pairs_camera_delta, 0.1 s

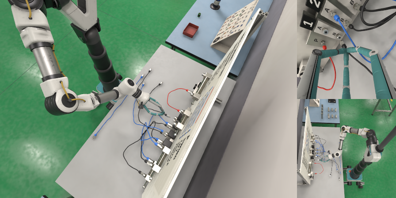R 93 89 999, 74 56 37, -50 11 86, 0, tips 0 -4 198, 5 3 198, -5 2 198. Base. Camera 1038, 2 -39 -92

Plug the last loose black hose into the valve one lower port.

position x=+4 y=+7 z=+3 rotation rx=-0.2 ry=+0.2 rz=-0.4 grip=+20 thumb thumb_x=+0 thumb_y=+15 thumb_z=-6 index index_x=-22 index_y=-12 index_z=-11 middle middle_x=+22 middle_y=-12 middle_z=-11 | base forward=+0 left=+0 turn_left=+0.0
